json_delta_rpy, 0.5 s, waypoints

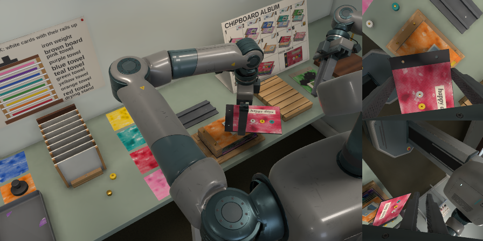R 429 -243 229, -57 63 -52, -69 -2 73, 16. L 496 -16 141, 0 0 -100, 89 -46 0, 125. Camera -183 380 966, 66 -18 -73, -33 -94 -7

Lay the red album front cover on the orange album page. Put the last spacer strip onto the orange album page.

{"right": {"position": {"x": 34.9, "y": -5.9, "z": -37.3}, "rotation": {"roll": -22.2, "pitch": -28.5, "yaw": 38.3}}, "left": {"position": {"x": 33.0, "y": 42.6, "z": -53.2}, "rotation": {"roll": -0.3, "pitch": 0.0, "yaw": 37.8}, "grip": 0.93}}
